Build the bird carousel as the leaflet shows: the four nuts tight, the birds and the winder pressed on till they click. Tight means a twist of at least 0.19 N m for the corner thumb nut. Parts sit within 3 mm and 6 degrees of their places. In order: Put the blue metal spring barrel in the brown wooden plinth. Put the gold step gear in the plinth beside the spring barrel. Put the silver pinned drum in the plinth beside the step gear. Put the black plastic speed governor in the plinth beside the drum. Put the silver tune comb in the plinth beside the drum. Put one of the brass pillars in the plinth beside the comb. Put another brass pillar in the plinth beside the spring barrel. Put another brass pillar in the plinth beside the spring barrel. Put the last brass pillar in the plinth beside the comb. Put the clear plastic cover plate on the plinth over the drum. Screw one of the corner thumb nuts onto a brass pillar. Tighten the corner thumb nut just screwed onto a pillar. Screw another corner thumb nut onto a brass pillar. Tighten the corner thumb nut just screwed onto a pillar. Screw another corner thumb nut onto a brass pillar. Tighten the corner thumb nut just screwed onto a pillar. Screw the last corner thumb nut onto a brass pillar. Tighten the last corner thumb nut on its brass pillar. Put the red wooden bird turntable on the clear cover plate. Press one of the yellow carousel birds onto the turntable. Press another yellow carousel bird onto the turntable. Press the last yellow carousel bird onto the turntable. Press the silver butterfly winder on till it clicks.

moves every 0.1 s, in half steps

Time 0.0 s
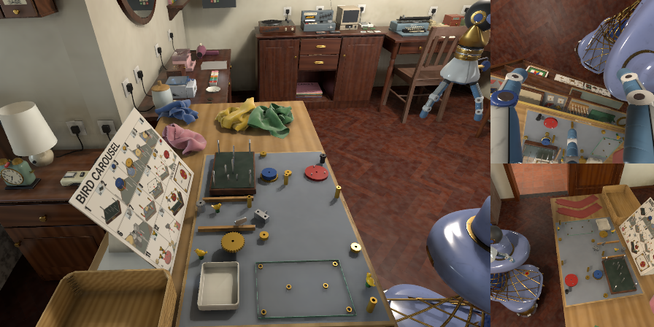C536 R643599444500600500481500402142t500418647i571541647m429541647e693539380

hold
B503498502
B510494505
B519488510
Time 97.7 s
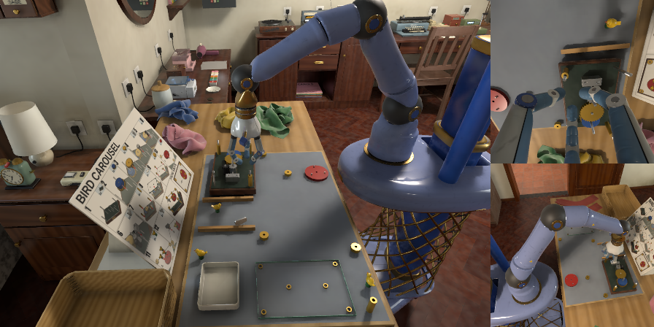C536 R495631431499600499418499557026t500479646i518511647m482510646e570535440

R559500397500492498500
R559500399500492498500
R561500399500492500500
R559502401500494500500i501500500m499501500
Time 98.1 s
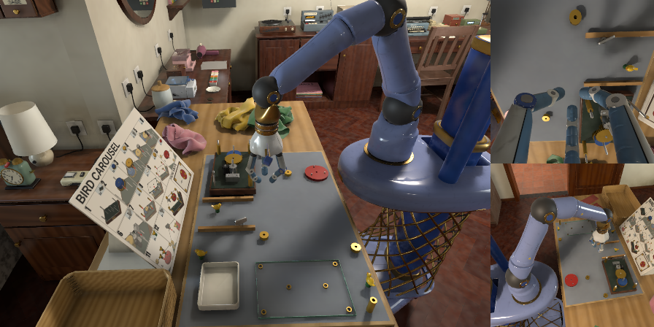C536 R508631409499600500414499552027t500478647i518511647m482510646e577532434

R559504399500494498500
R560506397500492498500
R560506397500492498500
R562506397498492498500
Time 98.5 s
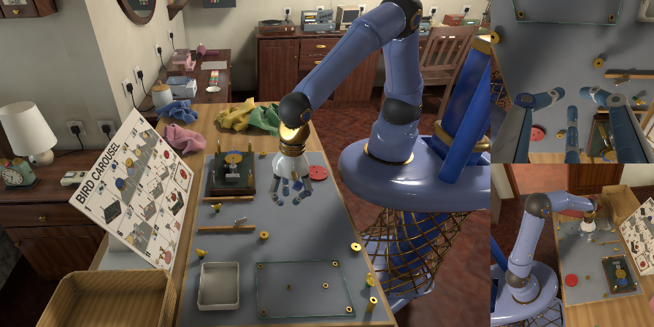C536 R521632386499600500412499547028t500478647i519511647m481511646e582532426

R560506397498492500500
R560506397500492500500
R562508397500492500500
R561510399498492500500t500499500i501501500m499500500
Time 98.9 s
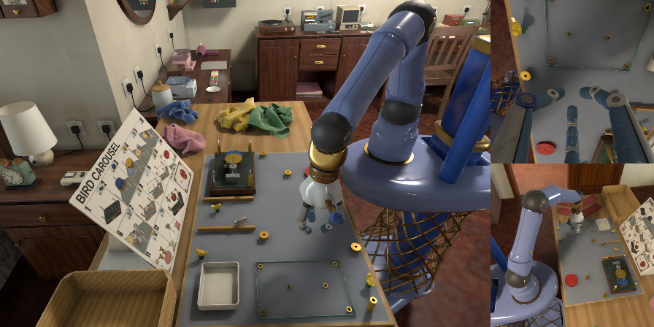C536 R535634363499600501409499542028t500478647i519511647m481511646e585536417

R561510399498492498500
R561512399500490498500
R561516401500490500500
R560520407498490500500t500499500
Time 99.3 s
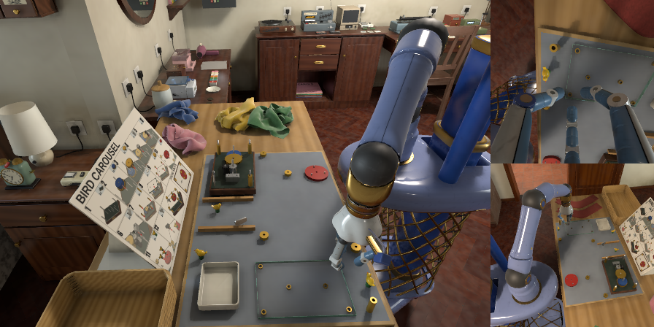C536 R548637341500600501406500535030t500477647i520512647m480511646e588543405

R555526416498488500500
R542530435498490500500
R524530462
R511520482
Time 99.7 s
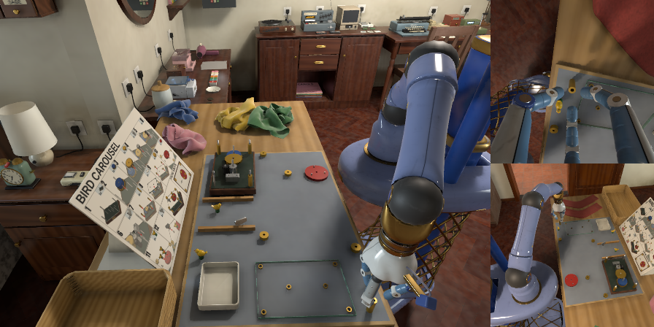C536 R557643327500600501404500529030t500477647i520512647m480511646e590551396

R503508495
hold
hold
R500500500
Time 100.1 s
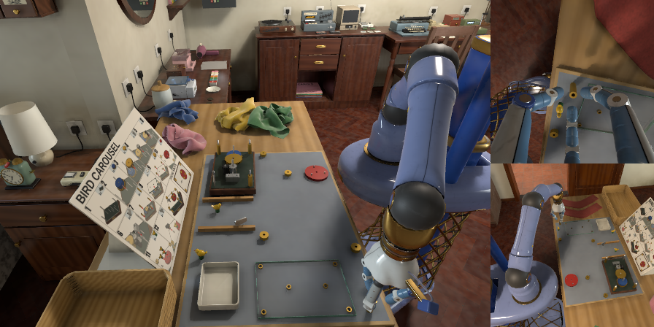C536 R558644326500600500404500529030t500477647i520512647m480511646e590552395

hold
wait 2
R498514502
R497528505
R496530503
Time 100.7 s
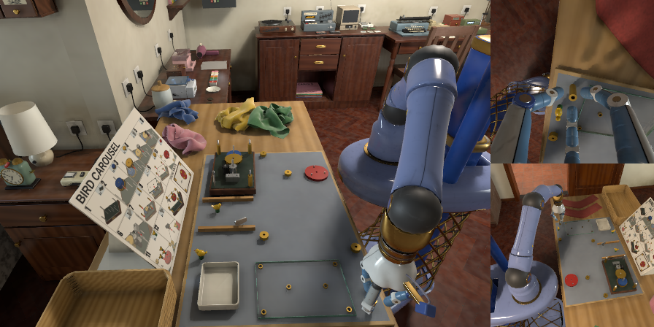C536 R557647327500600500404500529030t500477647i520512647m480511646e589553395

R498524500
R500514500
hold
hold
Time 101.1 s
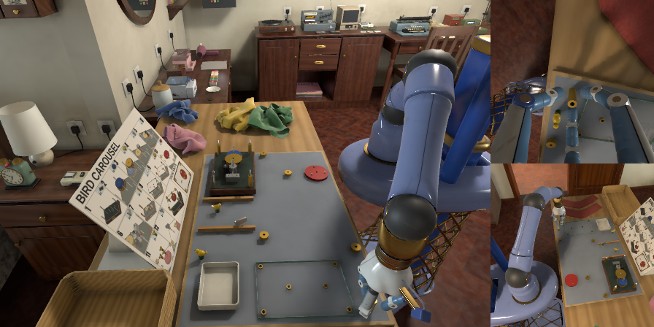C536 R557651327500600500404500529030t500477647i520512647m480511646e589554394

Rt500503500i498498500m502499500
Rt500505500i496497500m504498500
Ri496497500
Rt500505500i495498500m504498500
Rt500505500i495498500m504498500
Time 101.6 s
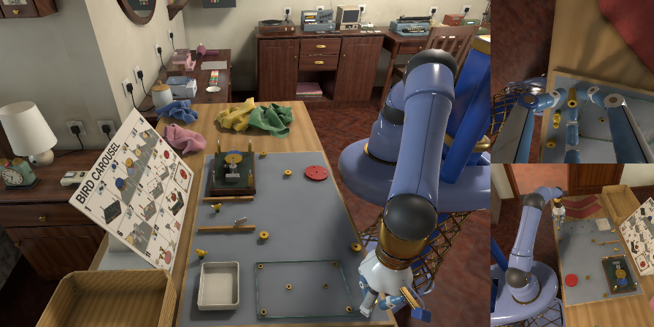C536 R557651327500600500404500529021t500482647i516509647m484509646e589554394

Rt500505500i495498500m504498500
Rt500505500i495497500m504498500
Rt500505500i495497500m504498500
Rt500505500i495497500m504497500
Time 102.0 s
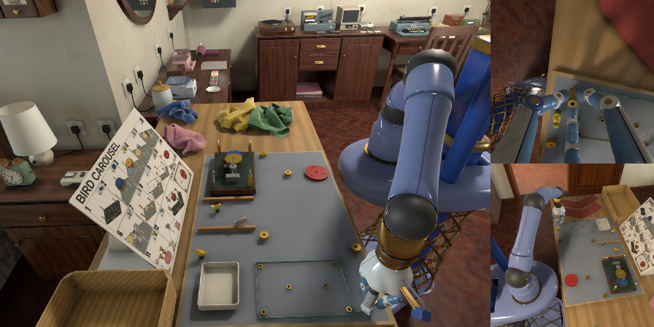C536 R557651327500600500404500529011t500487647i511507647m487508647e589554394

Rt500502499i497498498m503498499
Rt500505497i493495495m507496496
Rt500508495i489493492m511494493
Ri489494493m511494493
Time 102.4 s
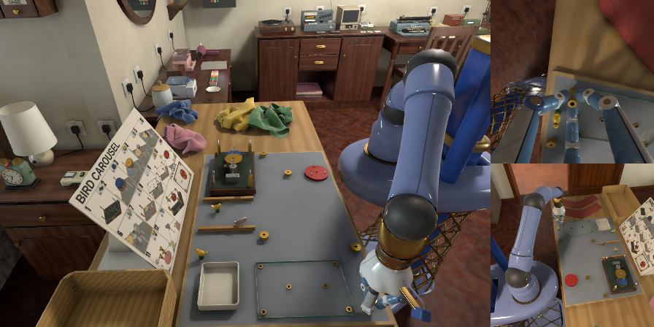C536 R557651327500600500404500529009t500488647i510505647m488507647e589554394

hold
hold
R500488502i490496494
R500474502
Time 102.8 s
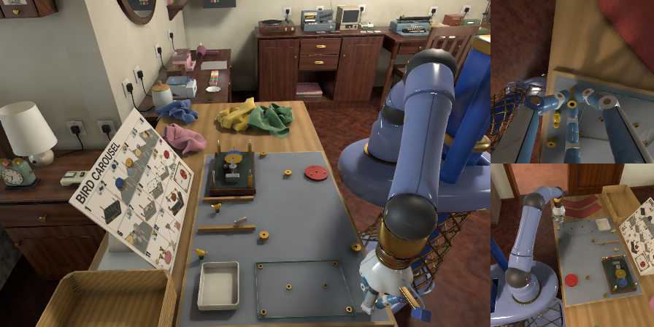C536 R557650327500600500404500529008t500488646i510505646m489507646e589553394

R500466502
R500466500
R500476500
hold
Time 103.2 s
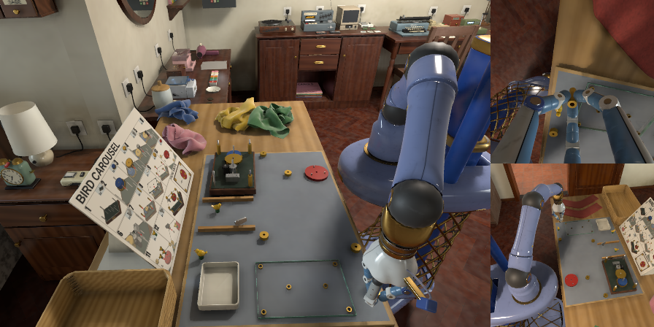C536 R557643327500600500404500529008t500488646i510505646m489507646e590551396

hold
Ri489496495m509493494
R498498500
R495484505
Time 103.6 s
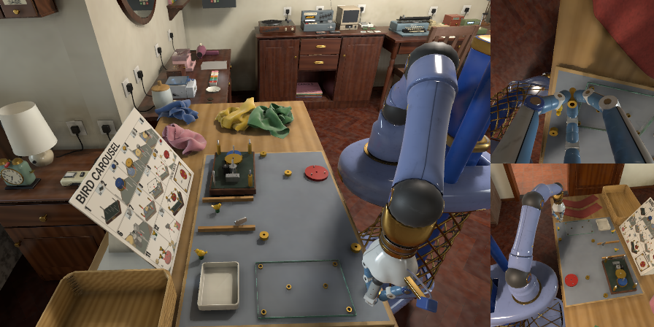C536 R557643327500600500404500529008t500488646i510506646m488507646e590551396

R488468512
R471456533
R452450552502500498500
R438454569
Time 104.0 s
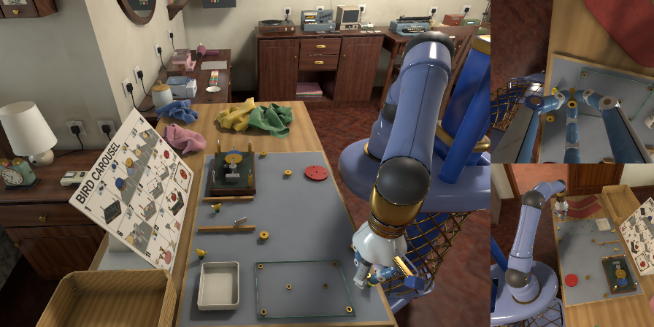C536 R551635334500600500404500529008t500488646i510506646m488507646e588546401

R429464576
R426474583
R424480585
R424484585
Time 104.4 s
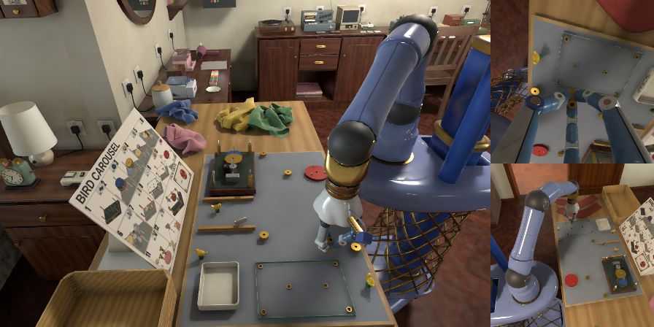C536 R535629351501600500404501529008t500488646i510506646m488507646e583540411

R425486587
R425490587
R421490588502498500500
R423492585
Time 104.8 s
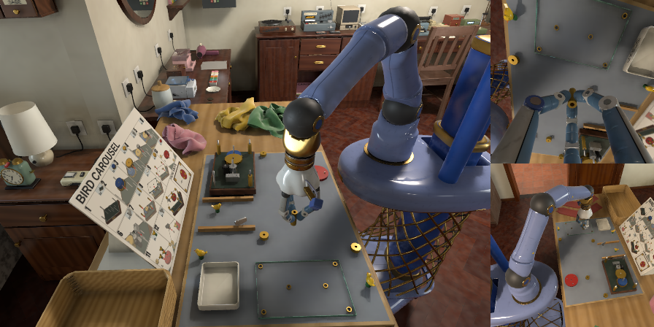C536 R518626370501600500404501529008t500489646i510506646m488506646e577538420

R421492586
R423492585
R424494583
R426496583502500498500
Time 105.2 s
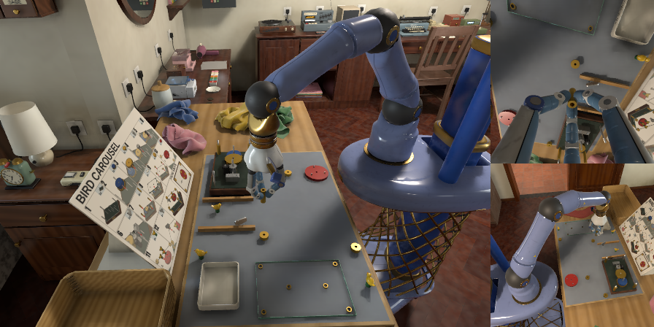C536 R501625389501600501404501528008t500489646i510506646m488506646e569540426

R424498583
R424498583
R424496583t500508496i490497495m511494494
R424498585
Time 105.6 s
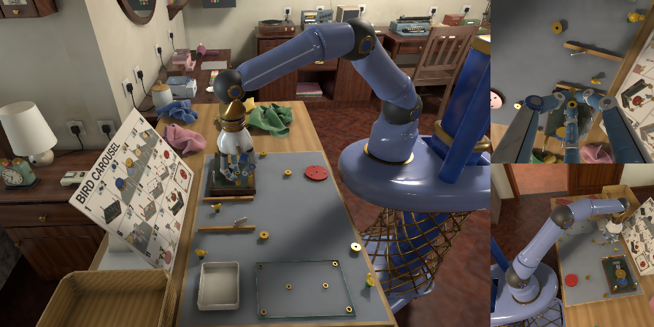C536 R485624407503600501404502528008t500489646i510506646m488506646e559546432

R423502587
R430506580
R442510568
R463518544502500500500
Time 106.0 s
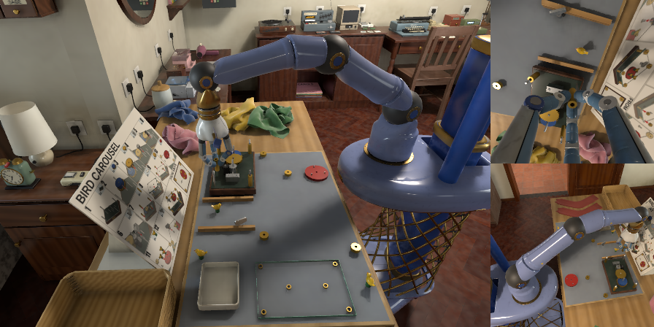C536 R470625424503600501404503528008t500489646i510506646m488507646e548557439

R481522521
R493514505
R498504502500500502500
hold
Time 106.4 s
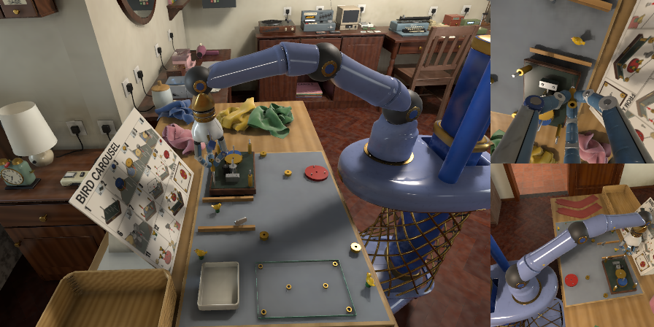C536 R467629427503600502404503528008t500489646i510506646m488507646e545561440

hold
hold
R502496500498500502500
R502496502499500504500
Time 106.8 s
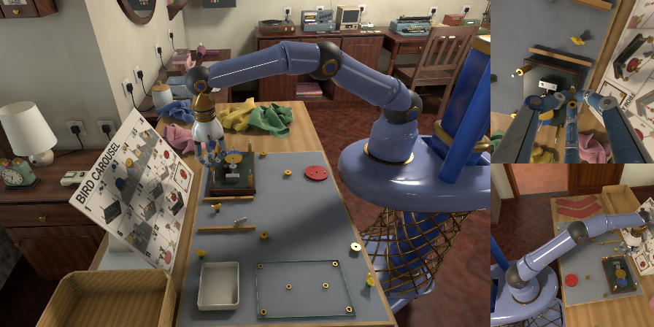C536 R467628427502600501404502528008t500489646i510506646m488507646e546559440

R502502502
R500508502
R500512500498500500500
R500512502
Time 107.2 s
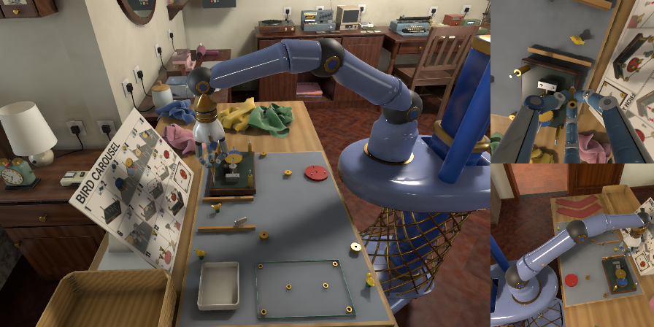C536 R467630427501600501404501528008t500489646i510506646m488507646e547558440

R500508502
Rt499508496m511495494
hold
hold
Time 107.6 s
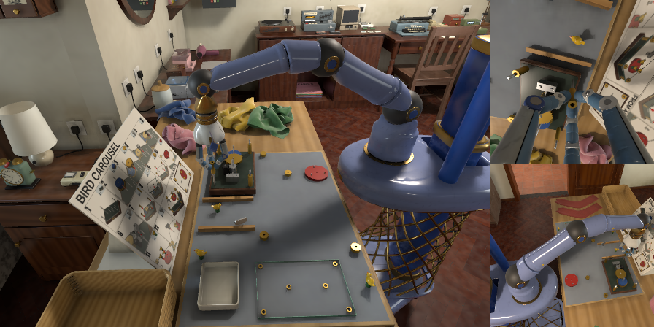C536 R467631427501600500404501528008t500489646i510506646m488507646e547558441

R500510500
R500524500
R500532498
R500536498
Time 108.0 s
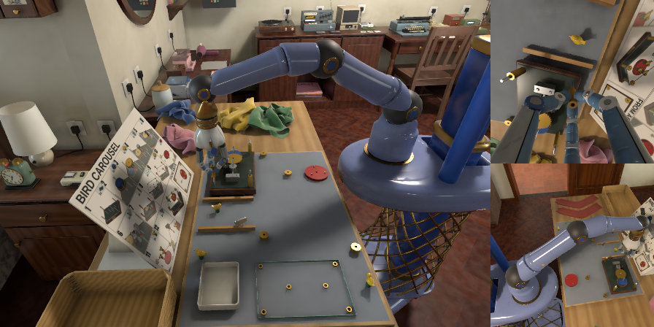C536 R467635427501600501404501528008t500489646i510506646m488507646e546559440

R500538502
R500536502
R500528502
R500516502
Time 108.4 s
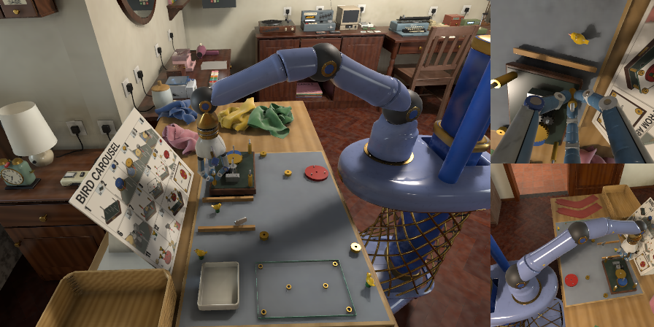C536 R467643427501600501404501528008t500489646i510506646m488507646e545561440

R500506500
R500502500t499507496m512494493
hold
hold
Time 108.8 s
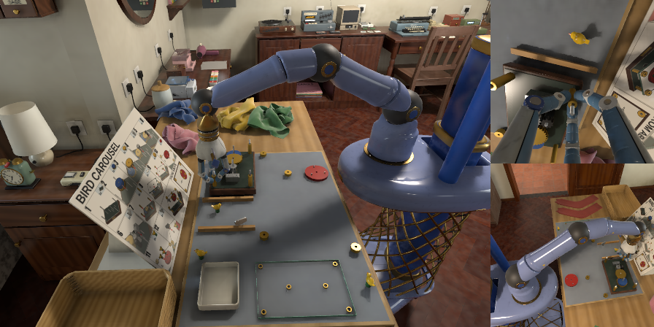C536 R467644427501600501404501528008t500489646i510506646m488507646e545561440

Rt499505498i493497497m509496496
Rt500502499i497499499m503499499
Rt500499500i500501500m499500500
Rt500499500i501501500m499500500
